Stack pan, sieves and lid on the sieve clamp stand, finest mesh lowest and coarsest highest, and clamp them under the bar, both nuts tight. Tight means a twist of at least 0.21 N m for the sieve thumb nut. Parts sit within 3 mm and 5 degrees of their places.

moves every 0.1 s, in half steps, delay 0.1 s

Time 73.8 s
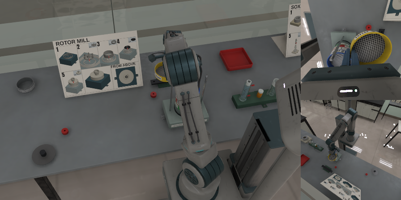C551 R525752481500600500468500595003e524653403

R569484474500498500500
R569492461500496500500
R567498453500494500500
R561506449500492500500
R556510446500492500500
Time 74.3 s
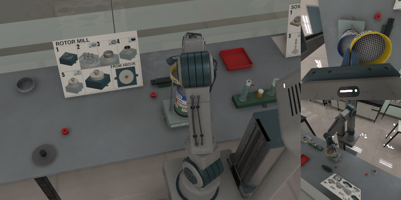C551 R545750471500600500464500593003e535648394

R542512455500492500500
R528510468500494500500
R514506485
hold
hold
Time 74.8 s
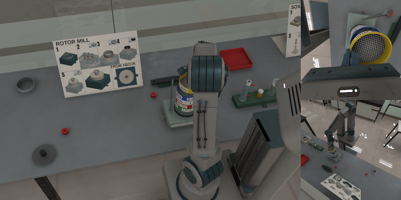C551 R552752464500600500460500592003e539646390

hold
R497500499
R493504498
R492506496
R492508496
R493508498
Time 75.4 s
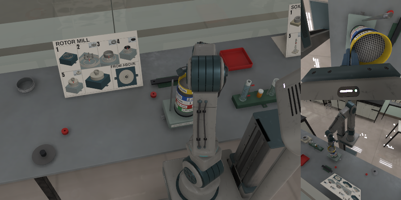C551 R551753463500600500460500592003e539646390

R496508499
R497510499
R498510501
R500510500
R500510500
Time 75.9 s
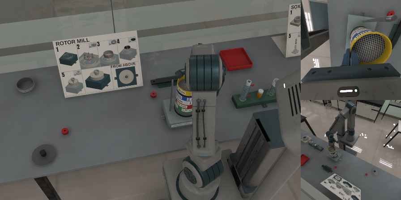C551 R550756463500600500460500592003e538647391

R500512500
R500512500
R500508500
hold
R500502500500500500521
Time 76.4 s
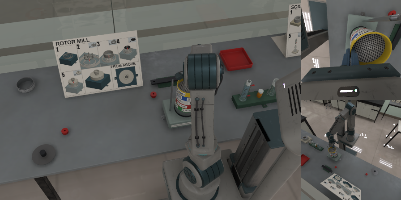C551 R550758463500600500460500592003e537647393

hold
hold
hold
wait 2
R499478498
R499458498499500498500
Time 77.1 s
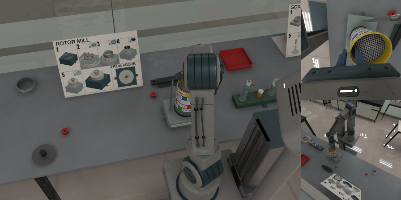C551 R550759463500600500460500592024e537647393

R494454495499498498500
R485464492500496500500
R472478486500494500500
R462488479500490500503
R444496476500488500500
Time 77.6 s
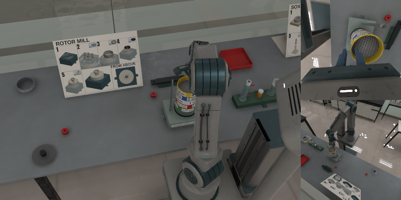C551 R547749461500600500457500590024e541645385

R431502474500488500506
R425508476500488500500
R417512478500488500508
R403520480500488500500
R390526478500490500507
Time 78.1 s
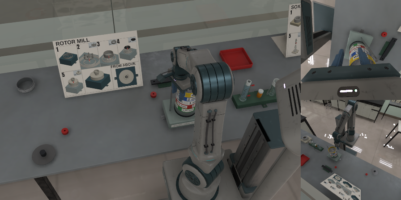C551 R526751454501600500446500584041e540645381

R381530475500490500500
R378532474498490501500
R378534472499490503500
R377534470501490502500
R376534468501490502500
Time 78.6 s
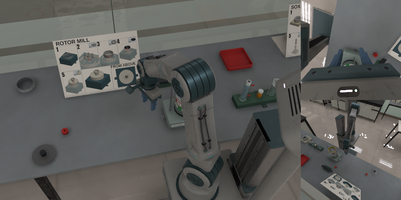C551 R497758447501600500439501579048e528647384

R376534468500490500500e434524517
R377534470500490500500
R379534469501490502500
R379534469501490502500
R379534469501492502500
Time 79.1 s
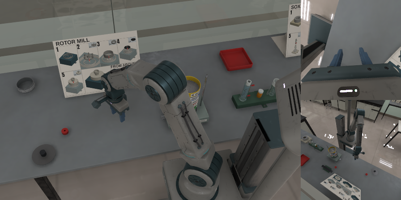C551 R463768438501600500432501573048e510654387

R377534470501492502500
R376534468500492500500
R378534467500492500500
R379534469499490503500
R379534469499490503500
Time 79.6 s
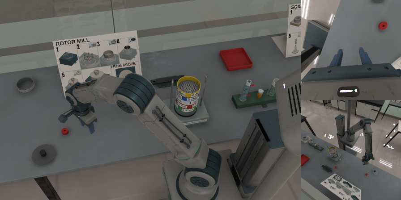C551 R430777429502600500427501568048e488667387

R379534469501492502500
R377534470501492502500e431582501
R379534469501492502500e434592504
R387532475500494500500
R398528476500494500500
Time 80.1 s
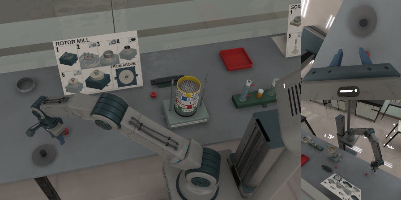C551 R397787420501600500421501562048e469688387

R425520482501494502500
R455512489
R478504497
hold
hold
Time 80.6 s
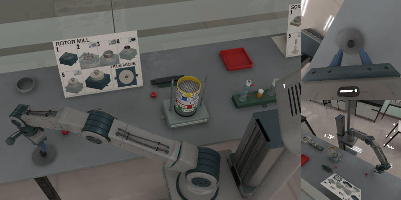C551 R380792415501600500419501559048e459708387

hold
R501500502
R500500500
R500500500
hold
R501500502
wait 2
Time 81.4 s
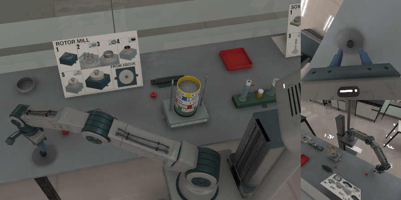C551 R380792416500600500419500559048e459708388

hold
R499512498
R499526496
R500538494
R501542496
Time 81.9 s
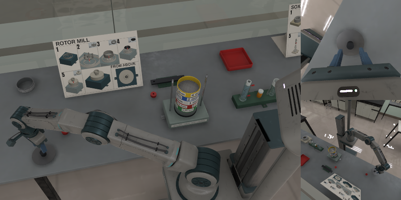C551 R380797415501600500419501559048e459710387

R499544498501500502500
R500542500
R500530500
R500520500
R500510500
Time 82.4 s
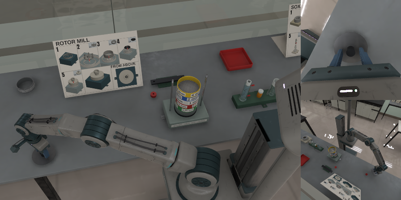C551 R380806415500600500419500559048e457715387

hold
hold
R500500500500500500460
R500500500500500500460
R500500500500500500470
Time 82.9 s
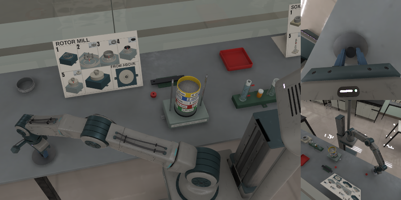C551 R380807414500600500419500559025e457715387

hold
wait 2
R503476501
R512450505500498500500
R540428513500494500500
R569420524500490500500
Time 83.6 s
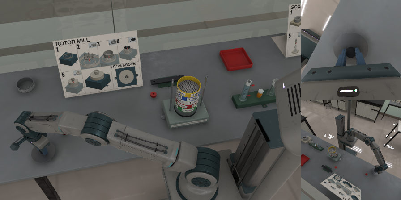C551 R382800415500600500418500558025e458711387

R591422534500486500500
R604430538499484498500
R610436541499482498500
R611438540499482498500
R611440540499484498500
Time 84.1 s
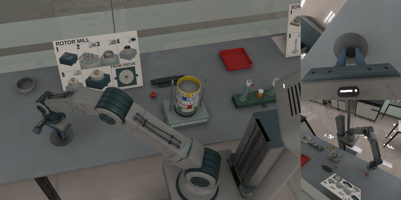C551 R410779426499600500410499544025e478677390

R611442540499484498500e581428516
R612442542499484498500
R613442544499482498500
R613444544499484498500
R613444544500484500500
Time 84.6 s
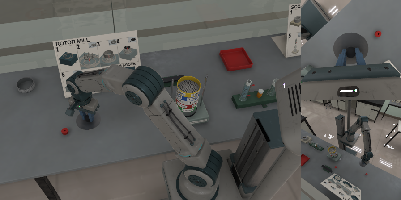C551 R440764438500600500404500530025e501659392

R613444544500484500500
R612444542499484498500
R612446542499484498500
R613448544499484498500
R615448543499484498500
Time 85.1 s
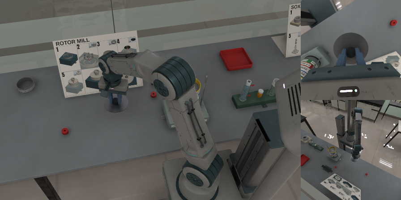C551 R468750448500600500401500516025e518651390

R613448544500484500500
R613450544500484500500
R615452543500484500500
R610458543499484498500
R605464540501486497500
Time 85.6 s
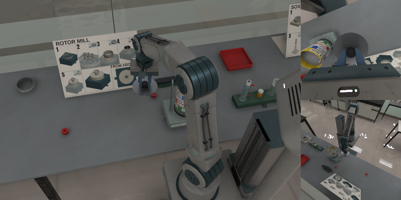C551 R498737461499600500400499501025e533646386

R595472535502488499500
R586478532500488500500
R586484533500490500500
R591490534499490498500
R589500530499490498500
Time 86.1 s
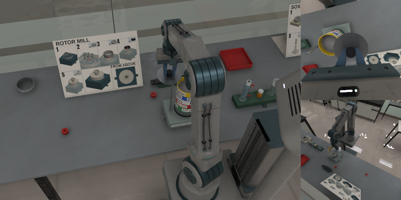C551 R524731470500600500401500489025e538646387

R582508528500490500500
R566518523502492499500
R550528518502494499500
R533540512500496500500
R522550510500496500500e502508527
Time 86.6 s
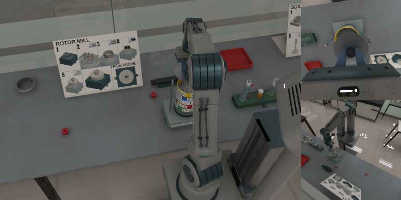C551 R542736477500600500402500482025e539647393

R513550506
R505540503500498500500
R500522500500498500500
R498506501
hold
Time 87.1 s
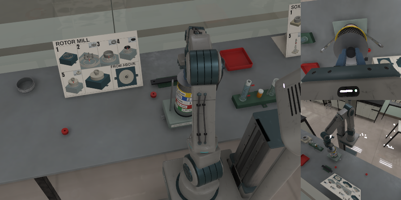C551 R544746478500600500402500480025e539649398

hold
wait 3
R501498497
hold
hold
hold
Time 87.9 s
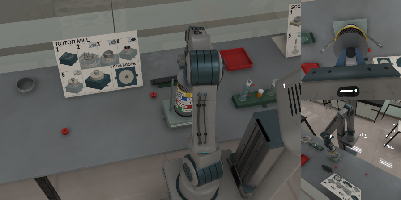C551 R544746478500600500402500480025e539649398

hold
R499502496
R499504492
R501504489
R501504491
R501504491
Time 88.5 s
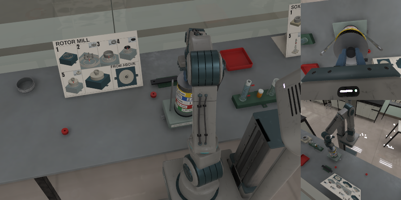C551 R544747476500600500402500479025e539649397

R499506492
R500508494
R501508496
R501508497
R500510500
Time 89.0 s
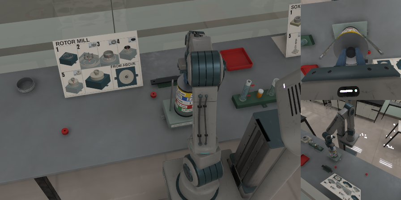C551 R544749474500600500402500479025e539648397

R500510500
R500510500
R499510498
R499508498
R500504500
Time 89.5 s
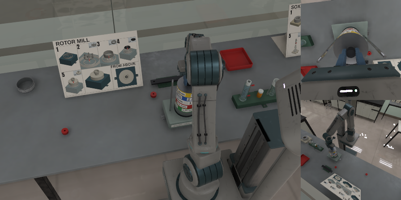C551 R544752474500600500402500480025e539649398

R500502500500500500521
hold
hold
hold
hold
hold
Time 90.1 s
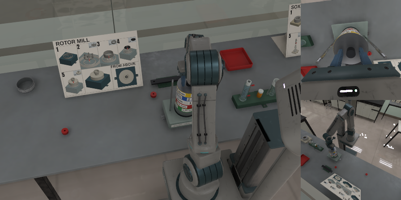C551 R545752474500600500402500480046e539649398

R500480500
R501460502
R497458505500496500500
R494468513500492500500
R485486526500486500500
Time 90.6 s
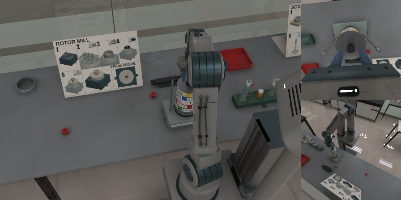C551 R544744476500600500403500477046e539648396

R479504538500478500504
R470520558500464500500
R466528572500454500500
R469540573500450500500
R474550569502448499500
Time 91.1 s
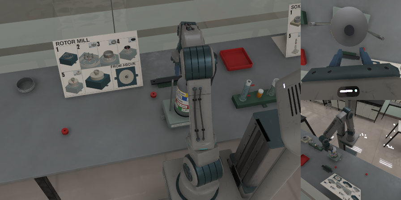C551 R537748489500600499414500449050e535653407

R476562571503442501500
R478572574501436502505
R480578576500432500500
R482580575502432499497
R482580575503432501500
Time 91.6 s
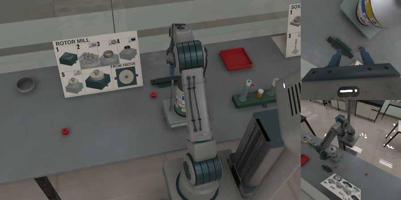C551 R531767509500600499456499410055e533667428

R482580575503432501500
R485576570502436499500
R486568561502444499500
R489548545503458501500
R495530529503472501500
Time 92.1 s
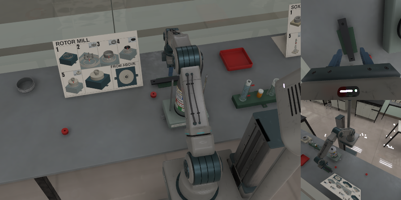C551 R526787527500600499512499401052e535688447

R499514515
hold
hold
R499498498500500500500
hold
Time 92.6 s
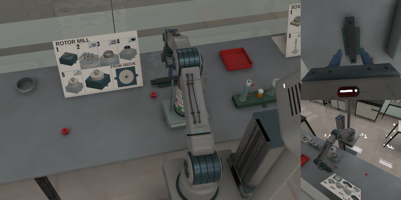C551 R525790530500600500521500402052e535693450

R500502500
R499512498
R499526496
R499542496
R499552496499500498500
R499552496
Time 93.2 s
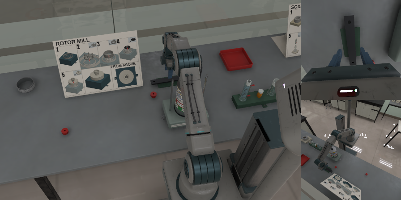C551 R525797529500600500521500402052e535697452

R499546498
R500534500
R500524500
R500512500
hold
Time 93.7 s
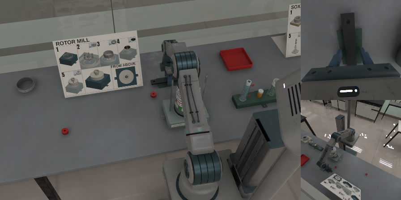C551 R525806529500600500521499402052e534701454

hold
R500498500500500500460
R500500500500500500460
R500500500500500500460
R500500500500500500490
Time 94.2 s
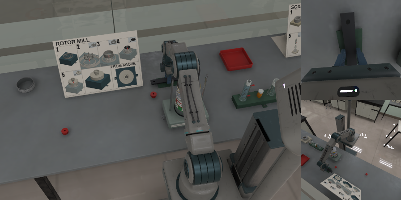C551 R525807529500600500521500402029e534702454

R500500500500500500490
R500500500500500500490
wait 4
R499476498503500501500
R501448496
R507416481
R513400462
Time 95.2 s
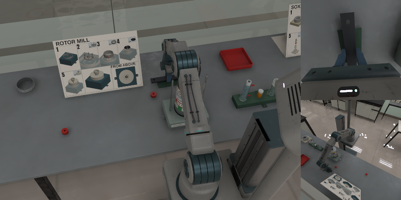C551 R525801528500600501521501402029e535698452

R520390445
R523388434
R523390428498502501500
R524392425
R526394423
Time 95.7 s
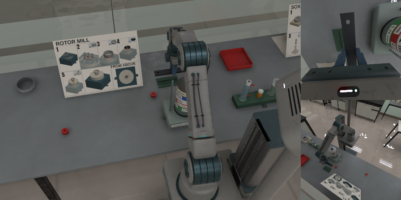C551 R530773514499600501520501402029e538673435

R526398423
R525408427
R524420429
R526428424
R530432415
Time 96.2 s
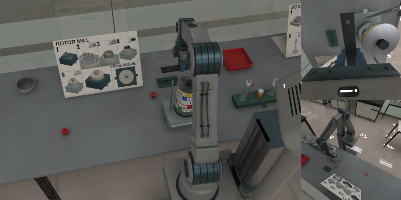C551 R537747494499600501520501402029e543655412

R528446418
R523464428
R519486440
R517502446
R511514457499498498500
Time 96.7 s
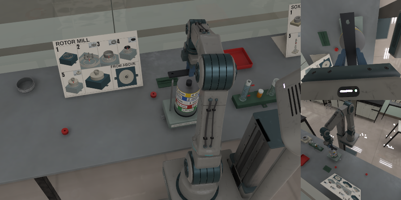C551 R544735474499600501520501402029e546646390

R507520470
R503514484
R503504495
hold
hold
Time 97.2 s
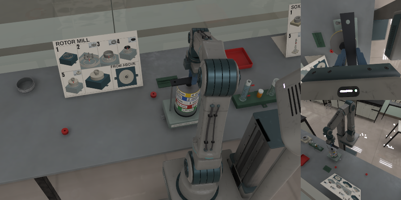C551 R546738467500600500521500402029e546645385

hold
R499500504
R497500509
R497500511
R497500511
R497500509
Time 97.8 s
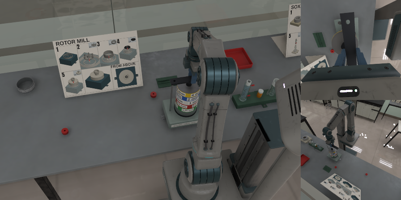C551 R546738469500600500521500402029e546646387

R497502509
R497502511
R497500511
R499500511
R499502509
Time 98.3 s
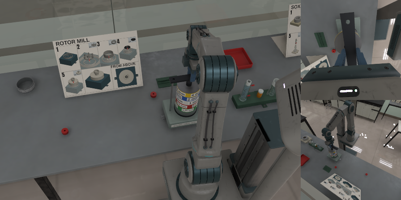C551 R545739472500600500521500402029e546646390

R497502509498502501500
R497502509
R499504509500500500500
R499506504
R499506503
